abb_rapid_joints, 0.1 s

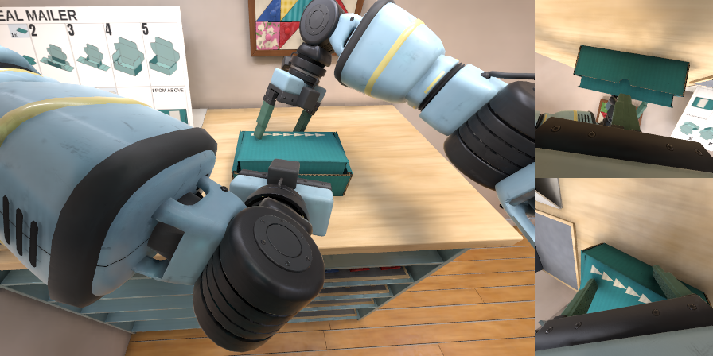R joints 129 12 -79 52 110 -96 15, 624 -49 914, -21 38 -90, 43 -79 -43, 97. L joints 148 8 -103 131 -142 92 115, 469 -51 946, 88 -25 -40, 27 96 0, 0. Torso joints 278. Base. Head -3 46. Camera 232 -4 1180, 70 -4 -72, -5 -100 0
T_ROB_R: MoveAbsJ [128.7,12.4,-78.5,51.9,110.3,-96.2,14.9], vmax, fine, tool0;
T_ROB_R: g_MoveTo 96.8;
T_ROB_L: MoveAbsJ [148.0,7.8,-103.2,130.6,-141.7,91.5,114.8], vmax, fine, tool0;
T_ROB_L: g_MoveTo 0.0;
Set_torso [278.2];
Set_base [0.0,0.0,0.0];
Set_head [-2.9,45.8];

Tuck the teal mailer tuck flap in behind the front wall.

T_ROB_R: MoveAbsJ [128.2,12.5,-79.0,52.7,109.6,-95.6,15.5], vmax, fine, tool0;
T_ROB_R: g_MoveTo 96.2;
T_ROB_L: MoveAbsJ [148.0,7.9,-103.2,130.5,-141.7,91.5,114.7], vmax, fine, tool0;
T_ROB_L: g_MoveTo 0.2;
Set_base [0.0,-0.1,0.0];
